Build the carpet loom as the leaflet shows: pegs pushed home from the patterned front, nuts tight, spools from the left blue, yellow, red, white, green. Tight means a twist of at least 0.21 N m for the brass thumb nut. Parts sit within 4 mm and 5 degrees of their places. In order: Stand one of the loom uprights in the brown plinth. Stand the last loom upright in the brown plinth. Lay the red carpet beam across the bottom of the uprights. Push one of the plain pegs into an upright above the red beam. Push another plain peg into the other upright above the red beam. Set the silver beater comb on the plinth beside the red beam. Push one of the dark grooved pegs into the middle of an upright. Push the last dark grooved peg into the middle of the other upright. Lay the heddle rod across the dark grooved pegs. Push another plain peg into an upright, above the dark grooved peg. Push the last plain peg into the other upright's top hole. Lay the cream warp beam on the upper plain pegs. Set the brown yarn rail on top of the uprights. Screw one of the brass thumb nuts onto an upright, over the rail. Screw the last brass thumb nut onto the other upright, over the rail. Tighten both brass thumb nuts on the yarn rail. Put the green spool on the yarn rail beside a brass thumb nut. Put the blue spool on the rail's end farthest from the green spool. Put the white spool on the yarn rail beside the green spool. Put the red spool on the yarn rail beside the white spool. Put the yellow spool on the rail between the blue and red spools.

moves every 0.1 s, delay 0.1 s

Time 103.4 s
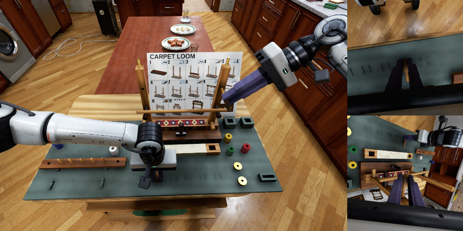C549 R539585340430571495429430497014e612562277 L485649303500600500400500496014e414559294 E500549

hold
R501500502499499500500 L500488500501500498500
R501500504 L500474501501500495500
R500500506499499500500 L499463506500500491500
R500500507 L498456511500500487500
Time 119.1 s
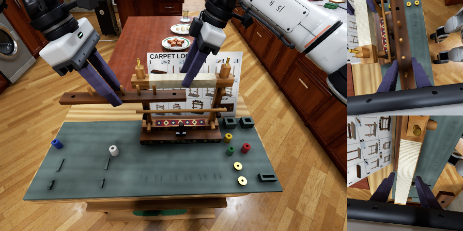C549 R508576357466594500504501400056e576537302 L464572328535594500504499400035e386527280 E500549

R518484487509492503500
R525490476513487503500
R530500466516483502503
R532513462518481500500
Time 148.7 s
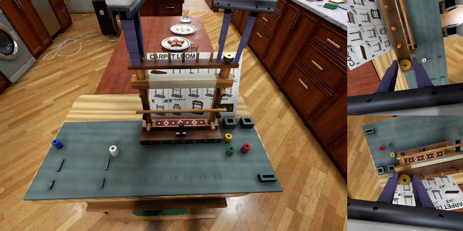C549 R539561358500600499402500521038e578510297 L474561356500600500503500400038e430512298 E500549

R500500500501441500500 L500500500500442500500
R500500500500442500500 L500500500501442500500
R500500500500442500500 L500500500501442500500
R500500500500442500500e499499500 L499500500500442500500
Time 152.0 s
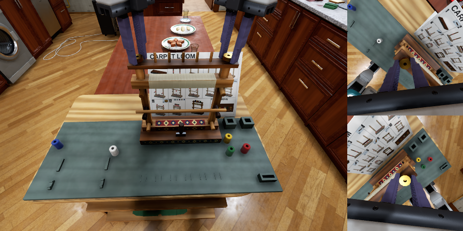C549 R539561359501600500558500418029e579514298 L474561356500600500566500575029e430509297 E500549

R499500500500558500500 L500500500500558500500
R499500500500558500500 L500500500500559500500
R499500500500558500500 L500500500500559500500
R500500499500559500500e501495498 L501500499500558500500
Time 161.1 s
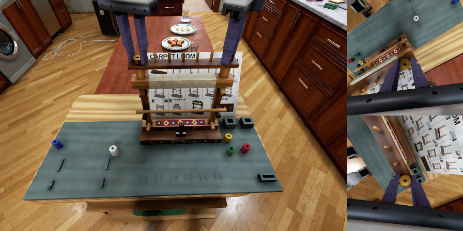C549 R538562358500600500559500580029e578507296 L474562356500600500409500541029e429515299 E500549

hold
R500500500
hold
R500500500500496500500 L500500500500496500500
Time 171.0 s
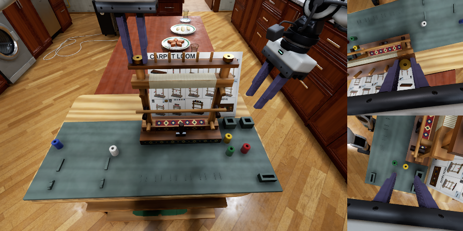C549 R563592343480598497486500599048e613524281 L474562356500600500400500503029e429515299 E500549

R497547484500495504500
R495547484500495504500
R494547485499495504500
R494546486499495503500
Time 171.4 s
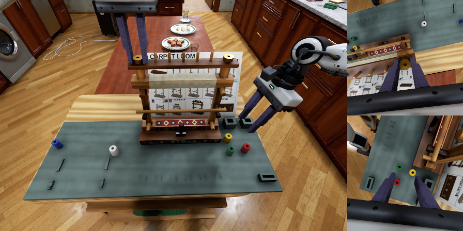C549 R561613336474596494478500598052e618533278 L474562356500600500400500504029e429515299 E500549

R494541488500495503500
R495535491500496503500
R497526495500497502500
R498518497
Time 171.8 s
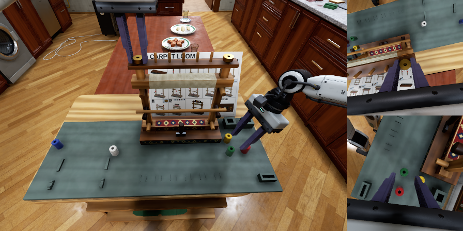C549 R559630331470595491471500596052e618541278 L474562356500600500400500504029e429515299 E500549

R500509499
hold
R500499500500500500500
hold
hold
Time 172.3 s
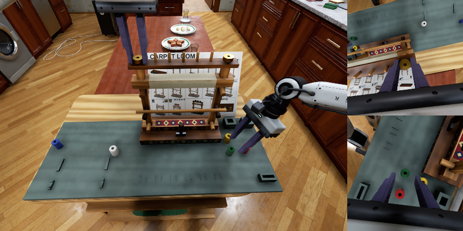C549 R559634331470595491470500596052e617544278 L474562356500600500400500504029e429515299 E500549

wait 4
L500500500500501500515
L500500500500501500509
hold
R499500500
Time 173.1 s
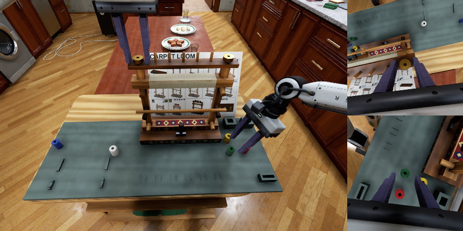C549 R559634331470595491470500596052e617544278 L474562356500600500400500504044e429515299 E500549

hold
hold
L500494500
L499484500500499500500
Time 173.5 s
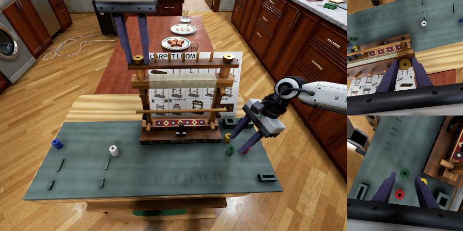C549 R559634331470595491470500596052e617544278 L474562356500600500400500504038e429515299 E500549

L492479498500494499500
L480481495500487498500e482488494
L466489494500481498504e466489489
L454497492500475497500e452494485
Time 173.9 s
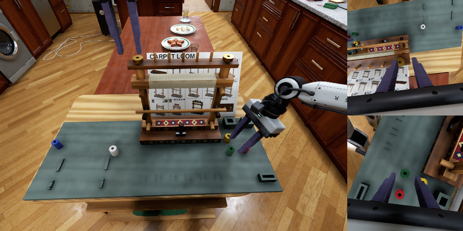C549 R559634331470595491470500596052e617544278 L468554355502600500400502490038e426511297 E500549

L448508490500471496503e445505483
L447519488499470496500e445511479
L449528489499470496505e449517477
Re499497502 L453532490499470495500e454520476
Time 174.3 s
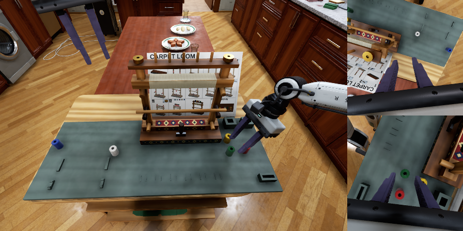C549 R559634331470595491470500596052e617544278 L445559350507600503414507449038e404512289 E500549

L455535491498469495508
L456537492498469496500
L458540493499470496503
L459542493499470495500
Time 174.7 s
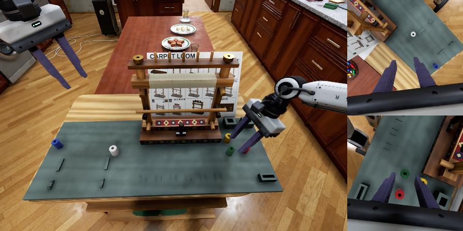C549 R559633331470595491470500596052e617543278 L425575346512599506448511415048e385521278 E500549

L460543492498469495500
L461545491498469495500
L463546492498470495504
L464547492498470495500
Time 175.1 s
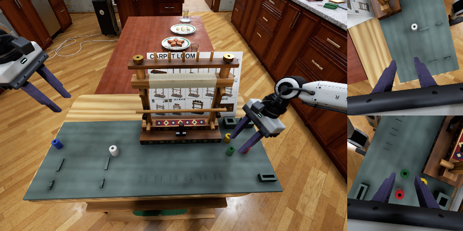C549 R559633331470595491470500596052e617543278 L407595342516598510494511401052e374530266 E500549

L465548492499470494500e487513477
L466548492499469494500e490511479
L467545491499470494500e492510482
L468544491499472494500
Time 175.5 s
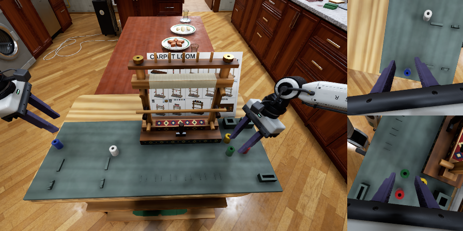C549 R559634331470595491470500596052e617543278 L392616339519597516540507409052e369537256 E500549

L471537492499476494500
L476528493499481496500
L482519495500486497500
L487513497500491498500
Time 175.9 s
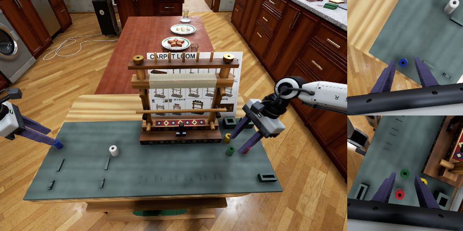C549 R559634331470595491470500596052e617543278 L380631335521596521569501428052e367541251 E500549

L492507499500495499500
hold
L500500500
hold
hold
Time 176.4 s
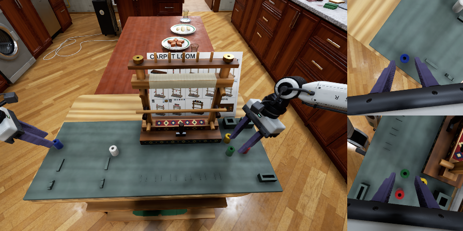C549 R559634331470595491470500596052e617543278 L377634334521595522574500432052e366542250 E500549

R497511499 L502511502
R493521498 L504522505
R492525497 L505526505
R494522498500500500500 L505523505
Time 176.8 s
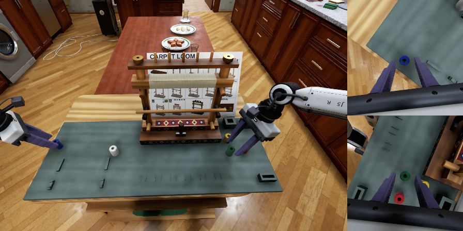C549 R557640330470595491470500595052e616545279 L379640336521595522574500432052e367543252 E500549

R495518498 L504518503
R495513499 L503512502
R498507500 L501506502
hold
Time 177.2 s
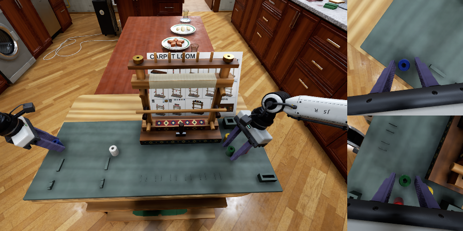C549 R554647329470595490470500595052e613549281 L380647337521595522573500432052e370547256 E500549

hold
R500500499500500500465 L500500500500500500465
hold
R500500500
hold
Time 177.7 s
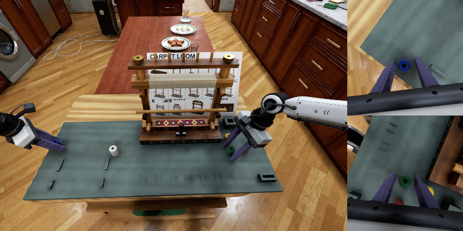C549 R555647329470595491470500595041e613549281 L380647337521595522574500432052e370547256 E500549

hold
hold
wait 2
R501488499 L502487500
R503475497 L506473501500502500500
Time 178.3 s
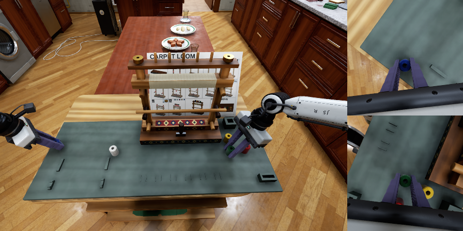C549 R555647329470595491470500595027e613549281 L380647337521595522574500432026e370547256 E500549

R506463494500501501500 L515462503500505499500
R506456491499502501500 L524456504499508499500
R504451492498502501500 L529453506498509499500e501484504
R501448495498502501500 L531454507499509499500
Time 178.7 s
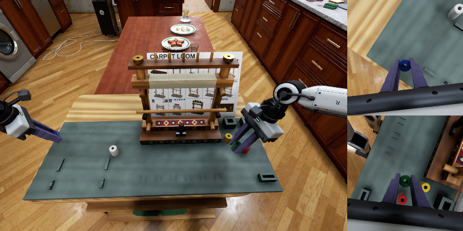C549 R557632327469595492472499596027e619542276 L386632338523595521569500427026e368542254 E500549

R497448498499502500500 L533455507499509498500
R494449500499503500500 L534456506499508498500
R492450502499503500500 L535458507499508499500
R490451505499503501500 L536460507499509500500
